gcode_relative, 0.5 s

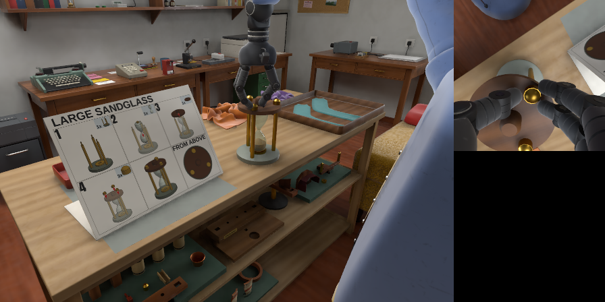R 607 -135 220, 0 0 -100, 61 79 0, 20, tips 0 -21 176, 15 21 178, -15 22 178. Base. Camera 25 578 493, 63 -64 -44, -71 -70 -1

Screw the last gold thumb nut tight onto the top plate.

G91 G1 X0.7 Y-0.6 Z-6.2 A0.0 B0.0 C4.7 S24.1
M100 (thumb) 0.0 -1.5 0.4
M100 (index) 0.0 1.2 0.1
